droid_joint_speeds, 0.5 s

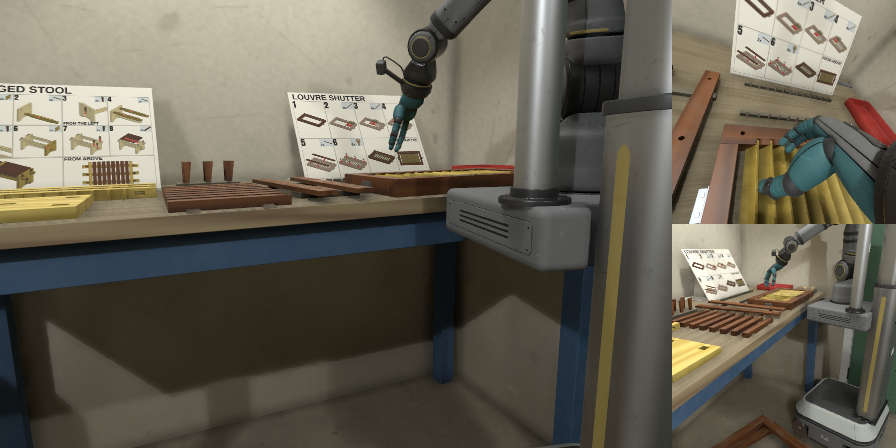R joints 21 -9 58 129 -15 29 77, 373 233 904, -6 36 -93, 93 -32 -18, 50, tips 13 8 105, 18 71 105, 4 70 106. Torso joints 455. Base. Camera -605 500 893, 98 -13 -17, -14 -99 -2

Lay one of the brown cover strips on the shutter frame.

[-0.12, 0.17, -0.09, -0.09, -0.08, -0.19, -0.66, 0.38, 0.000, 0.000, 0.000, 0.000, 0.000, 0.000, 0.000, 0.000, 0.000, 0.000, 0.000, 0.000, 0.000]
